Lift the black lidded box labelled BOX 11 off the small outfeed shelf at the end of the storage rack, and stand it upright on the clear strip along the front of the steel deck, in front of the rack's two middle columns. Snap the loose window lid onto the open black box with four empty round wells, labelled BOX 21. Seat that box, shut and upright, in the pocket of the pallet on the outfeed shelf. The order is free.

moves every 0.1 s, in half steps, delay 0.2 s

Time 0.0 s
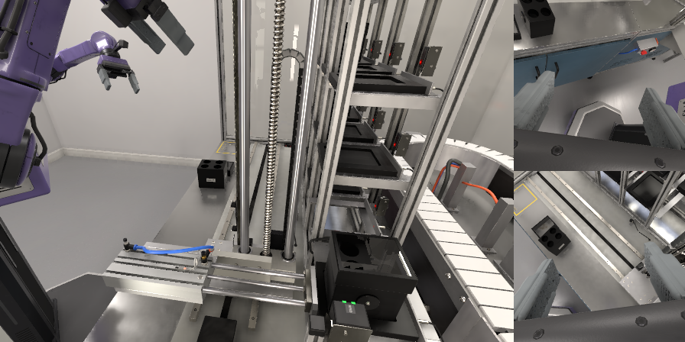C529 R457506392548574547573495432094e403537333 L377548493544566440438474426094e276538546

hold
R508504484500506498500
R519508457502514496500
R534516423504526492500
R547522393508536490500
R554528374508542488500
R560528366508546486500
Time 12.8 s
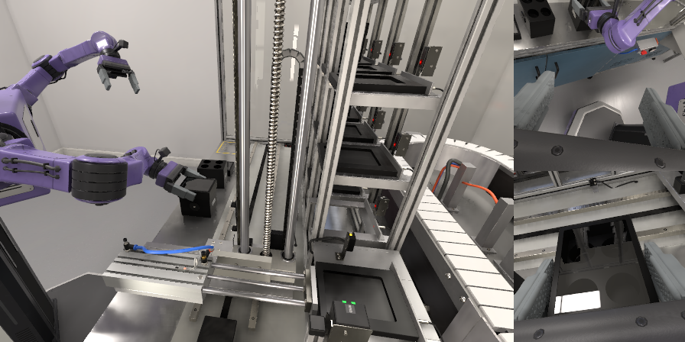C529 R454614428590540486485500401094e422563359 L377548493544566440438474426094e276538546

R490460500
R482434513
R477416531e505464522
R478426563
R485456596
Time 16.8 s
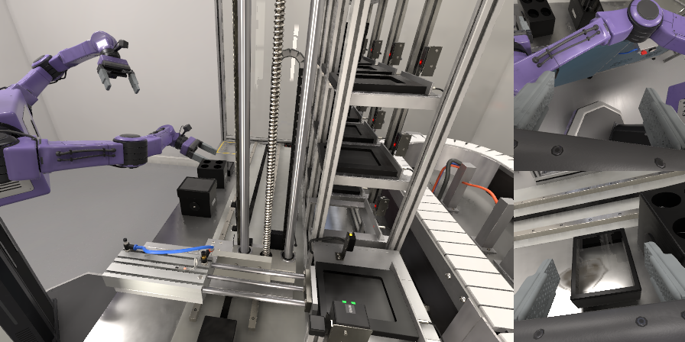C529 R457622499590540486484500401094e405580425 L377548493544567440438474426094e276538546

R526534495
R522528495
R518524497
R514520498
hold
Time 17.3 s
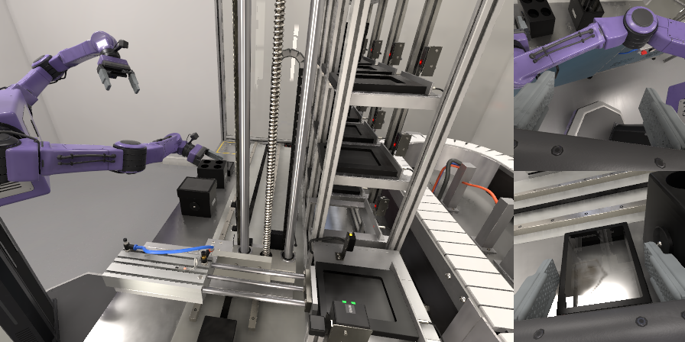C529 R463630498590540486484500401094e403585426 L377548493544567440438474426094e276538546

R504506500
hold
hold
hold
R500500500500500500460
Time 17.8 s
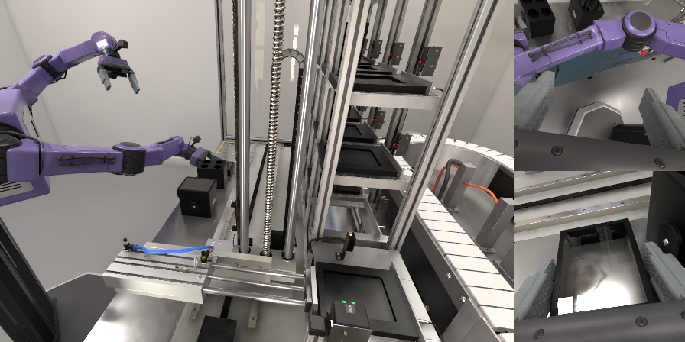C529 R464632498590540486485500401094e402586426 L377548493544566440438474426094e276538546

R500500498500500500460
R500500498500500500460
R500500500500500500490
R500490500500500500490
R500472500500500502490
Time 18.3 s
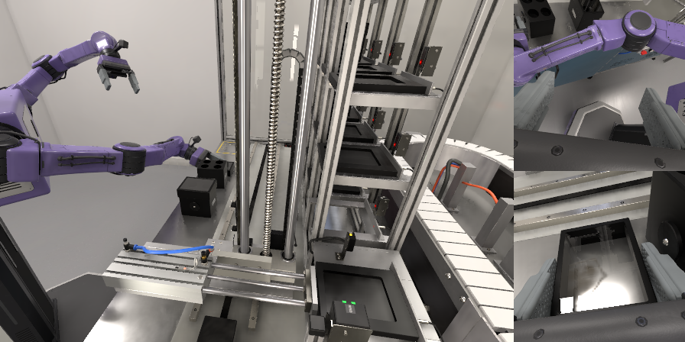C529 R464632498590540486485500401088e402586426 L377548493544566440438474426094e276538546

R500446500
R500422500
R500406500
R500404500
R500412500
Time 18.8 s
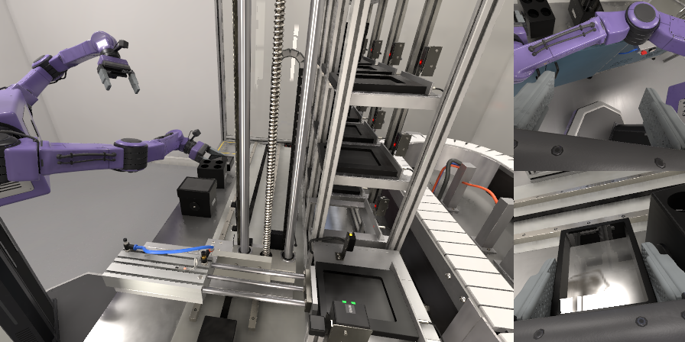C529 R464619498590541486485500401088e406579424 L377548493544566440438474426094e276538546

R502426500
R502446500
R500470498
R500488498
R500496500500500498500
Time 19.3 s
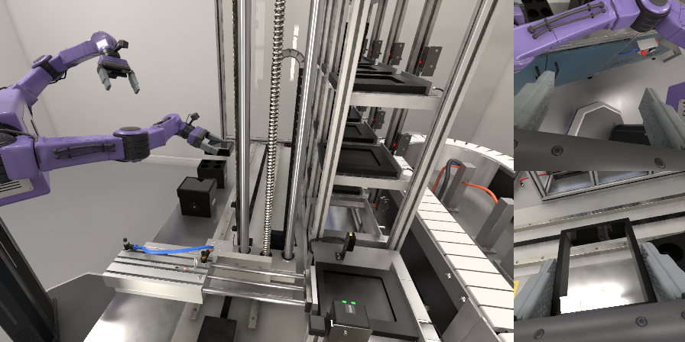C529 R464606498590541486485500401088e409571423 L377548493544566440438474426094e276538546

hold
hold
R495496474500498500500e521504471
R490494446500496500500e542494437
R488494414500494500500
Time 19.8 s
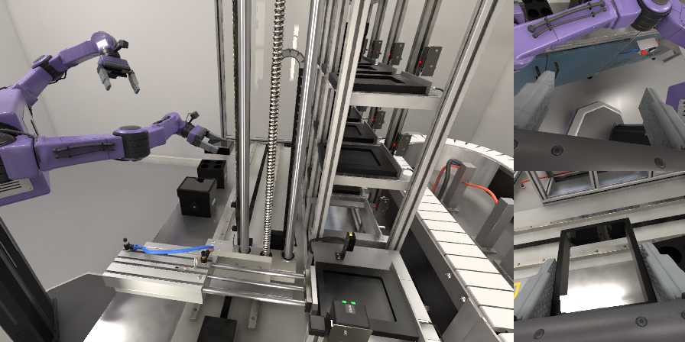C529 R464606498590541486485500401088e410571422 L377548493544566440438474426094e276538546

R485496398500492500500
R485498398500494500500
R485500408500494500500
R486506428498496500500
R488510444498496500500
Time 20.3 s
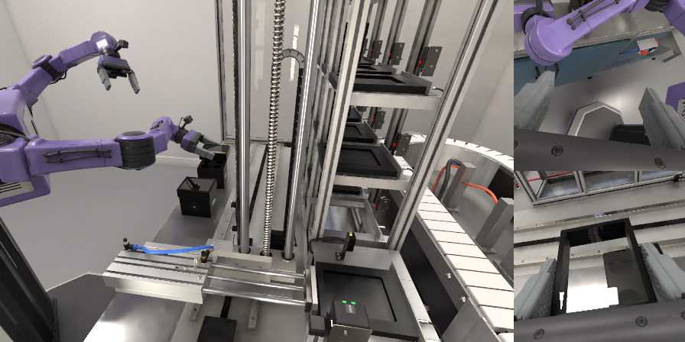C529 R461605479591540492491501400088e421568401 L377548493544566440438474426094e276538546

R493510466
hold
hold
hold
hold
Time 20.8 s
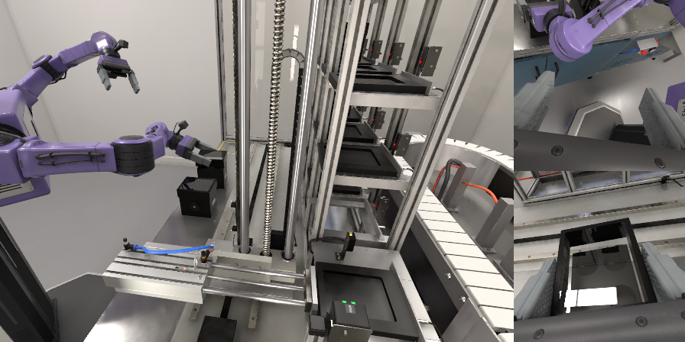C529 R460607472591540493493500400088e423567394 L377548493544566440438474426094e276538546

hold
R500502500
R500506502
R498510502
R498512502
R500512500
R500512500
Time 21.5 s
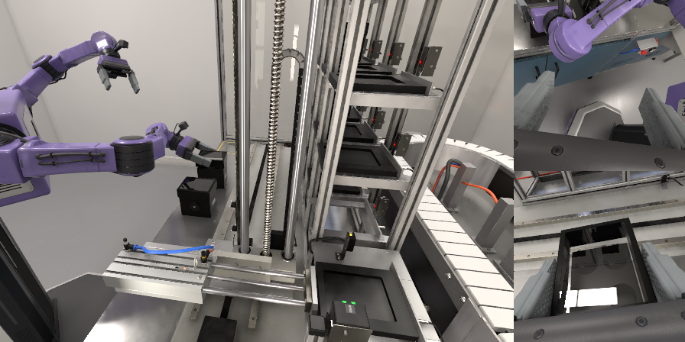C529 R459608472591540493493500400088e423568395 L377548493544566440438474426094e276538546

R500512500
R500514500
R500500500
hold
hold
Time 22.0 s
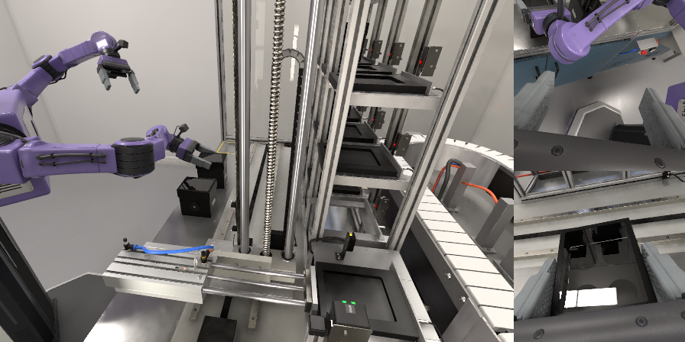C529 R460610472591540493493500400088e422569395 L377548493544566440438474426094e276538546

hold
hold
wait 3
R498502500
R498504500
R498506500
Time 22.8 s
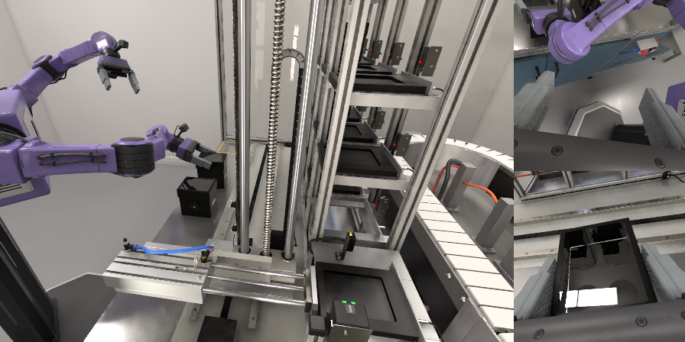C529 R460609472591540493493500400088e423568395 L377548493544566440438474426094e276538546

R500506500
R500508500
hold
hold
hold
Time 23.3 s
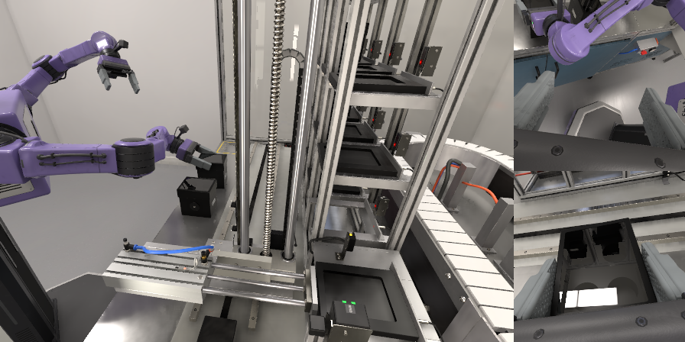C529 R459611472591540493493500400088e422569395 L377548493544566440438474426094e276538546

hold
R500502500
R500508500
R500512500
R500512500
R500512500
R498512498
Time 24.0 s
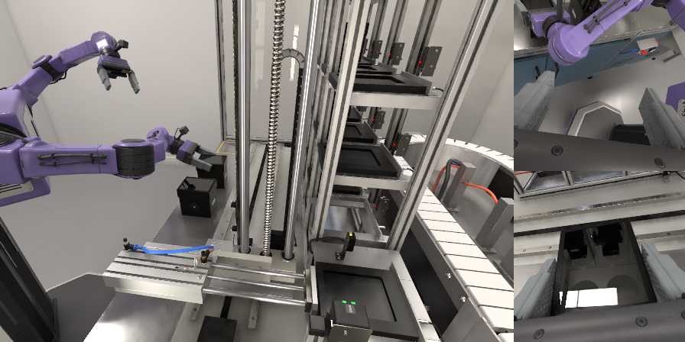C529 R460612472591540493493500400088e422570395 L377548493544566440438474426094e276538546

R498514498
R500516500
hold
hold
hold
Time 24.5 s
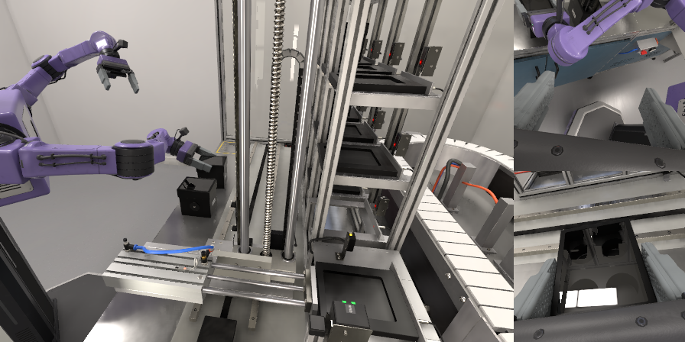C529 R460613472591540493493500400088e422570395 L377548493545566440438474426094e276538546

R500498498
R500478498
R500450498
R500424500
R498420500
R498430500
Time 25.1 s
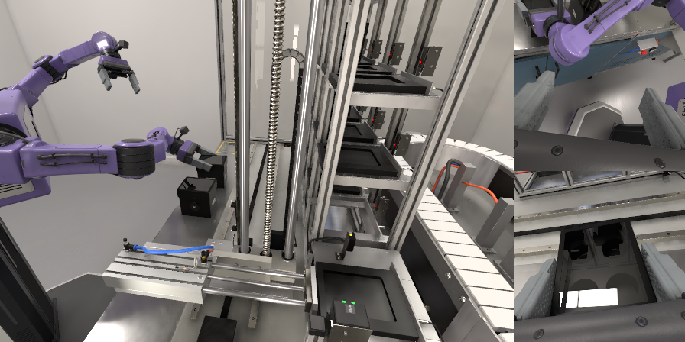C529 R460609472591541493493500400088e423567395 L378548493544567440438474426094e276538546

R500456500
R500476500
hold
hold
hold
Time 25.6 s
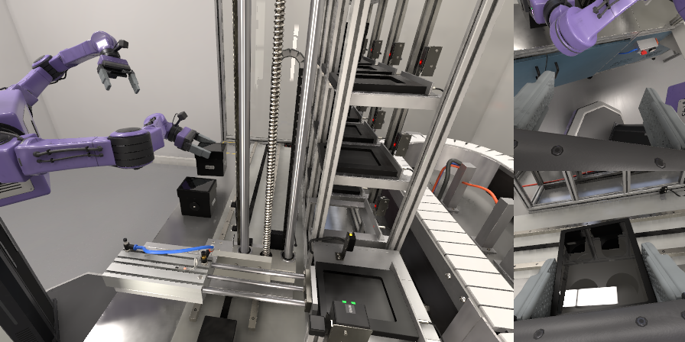C529 R460598472591541493493500400088e423562394 L377548493544566440438474426094e276538546

hold
R500500500
R502486496
R504460488
R505426476
R507398464502502500500
R511384448502504500500e501446450
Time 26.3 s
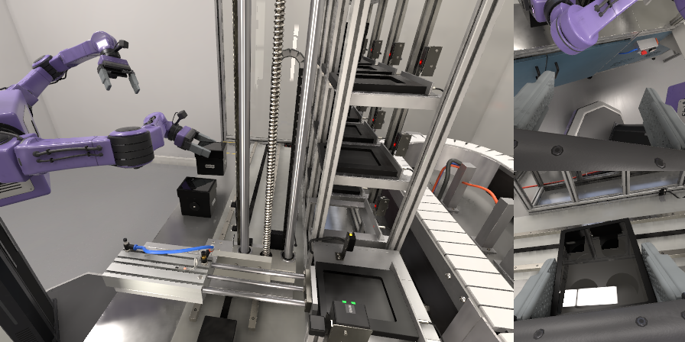C529 R460595471591540493493500400088e423559392 L378548493544566440438474426094e276538546

R512384432e500452432
R511396412500506498500
R511412392
R511428378500506498500
R510440370500506500500
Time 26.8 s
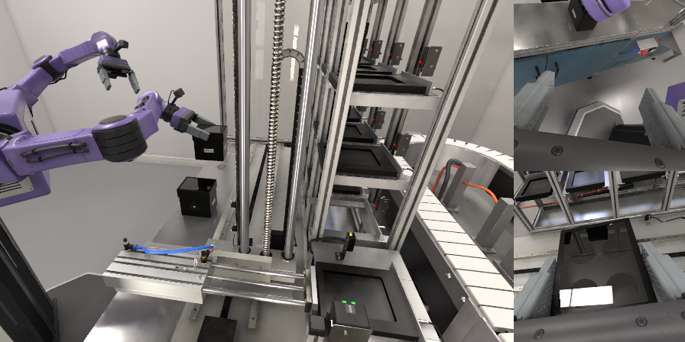C529 R462573458591541492491500400088e423549377 L377548493544566440438474426094e276538546

R510446366500506500500
R510450366500506500500
R508450366500506500500
R506450366500506500500
R502450366498506500500
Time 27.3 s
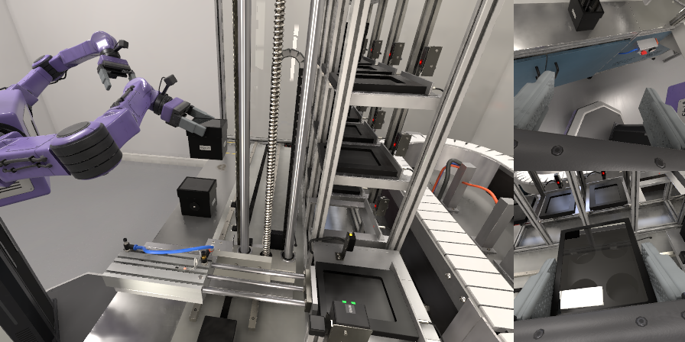C529 R465560431591541489488501401088e418548351 L377548493544566440438474426094e276538546

R498452366
R494452366500504498500
R492452364
R488454364
R486454364500502500500
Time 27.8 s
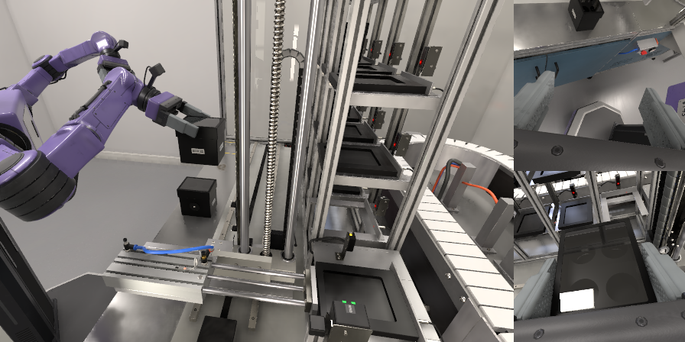C529 R465549400590541486485500401088e405555329 L377548493544566440438474426094e276538546

R486454366
R486454366
R488458364
R490464362e429556464
R494472362
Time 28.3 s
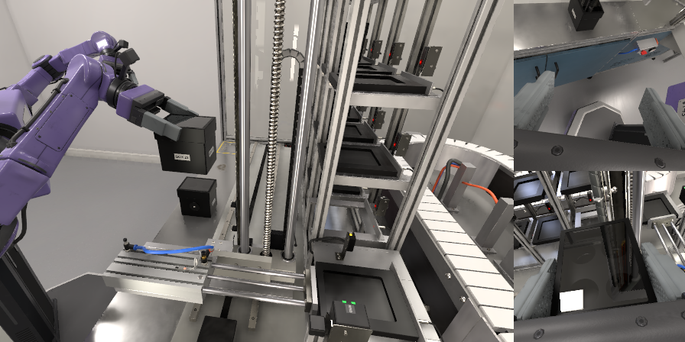C529 R462541375590541486484500401088e389568317 L377548493544566440438474426094e276538546

R498484360
R514494366
R540506373
R571514392
R598520413
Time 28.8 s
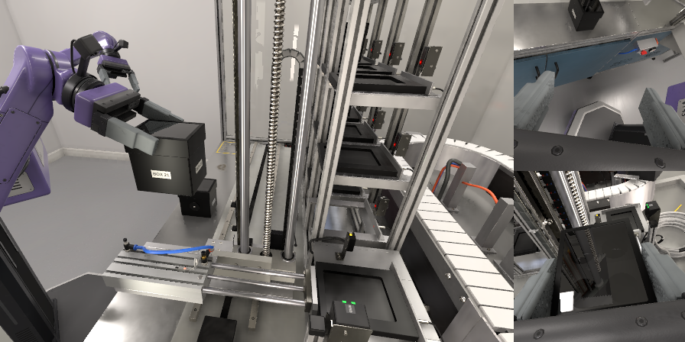C529 R463537346590541486484501401088e377579312 L377548493544566440438474426094e276538546

R616522437
R627520452
R631520464
R631522470
R631528474
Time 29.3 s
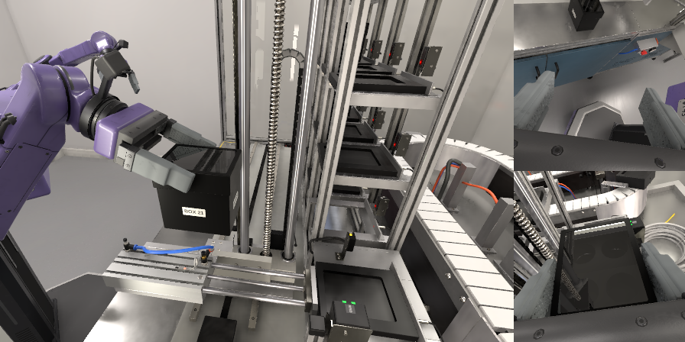C529 R485541329590541486484501401088e382578314 L377548493544567440438474426094e276538546

R629534474
R629540476
R627546478
R624550482
R620552485
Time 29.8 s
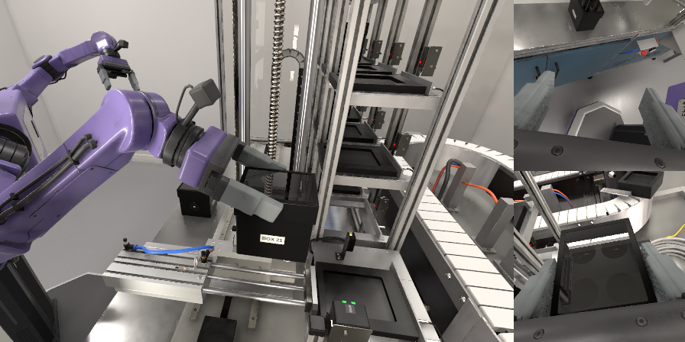C529 R516550323590541486484501401088e394568319 L377548493544567440438474426094e276538546

R608550485
R592542487
R572534490
R556528494
R542532497
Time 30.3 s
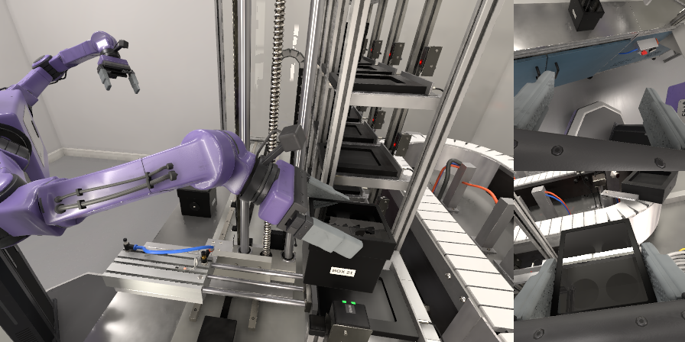C529 R538561319590541486484501401088e406555331 L378548493544567440438474426094e276538546

R530538501
R520544501
R512542504
R506530502
R502514502
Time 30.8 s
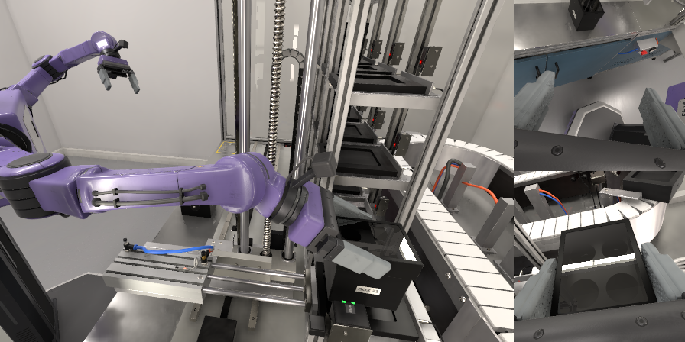C529 R545568318590541485484501401088e412554339 L378548493544567440438474426094e276538546

hold
hold
R498498502
hold
hold
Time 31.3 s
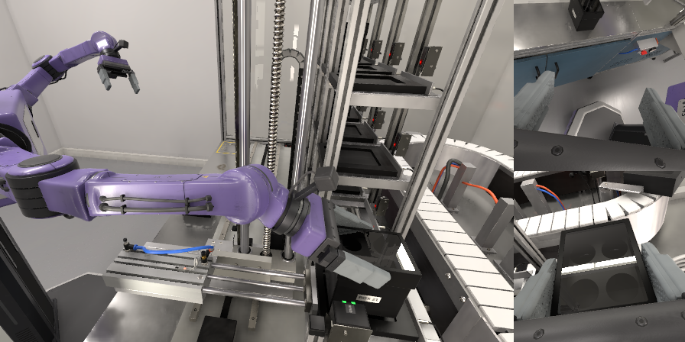C529 R545571318590541486484501401088e413555340 L377548493544567440438474426094e276538546

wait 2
R498496502
R496498502498500498500
R496502502
R498506502
R498510502
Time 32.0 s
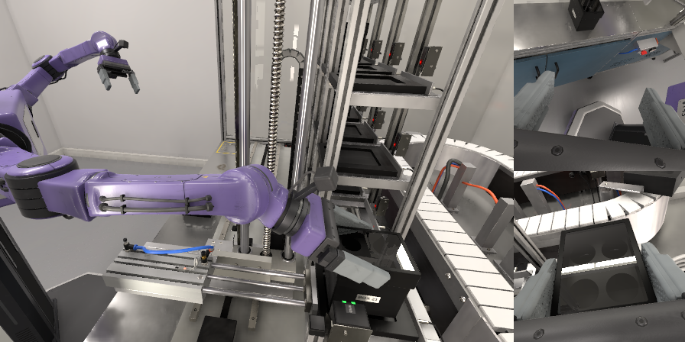C529 R545571319590540485484500401088e412555339 L378548493544567440438474426094e276538546

R498512500
R498510500
R498508498
R498506500
hold
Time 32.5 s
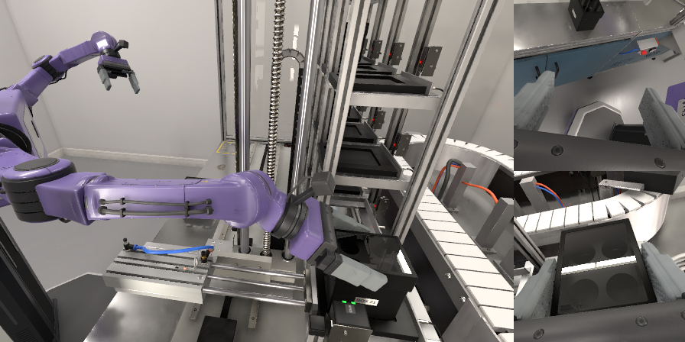C529 R545574319590540485484500401088e412556338 L378548493544567440438474426094e276538546

hold
hold
R500502500500500502514
hold
hold
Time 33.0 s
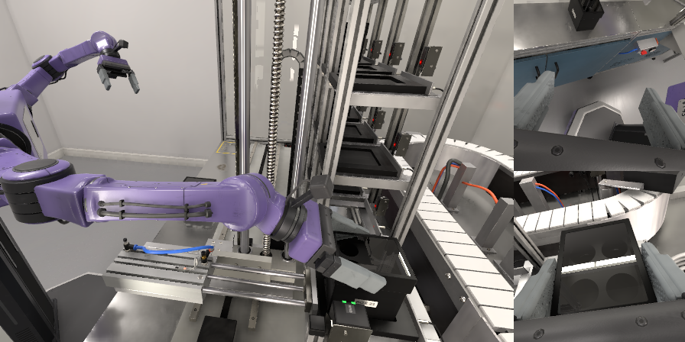C529 R545574319591540485484500401094e412556338 L377548493544567440438474426094e276538546

hold
R498496500
R492488502
R486476502
R474460505
R462444505
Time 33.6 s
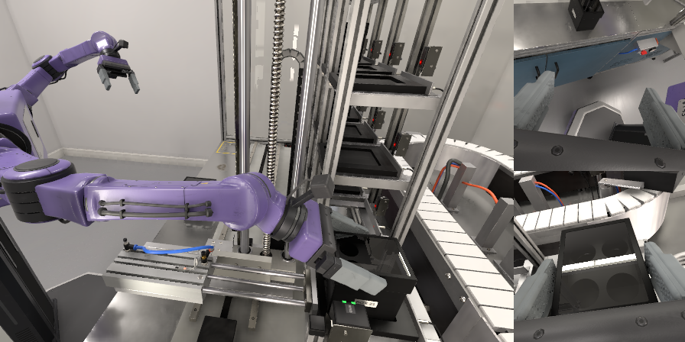C529 R544574319590540485484500401094e411556337 L377548493544567440438474426094e276538546

R446434510
R436430510
R430434512
R432440510
R440452510
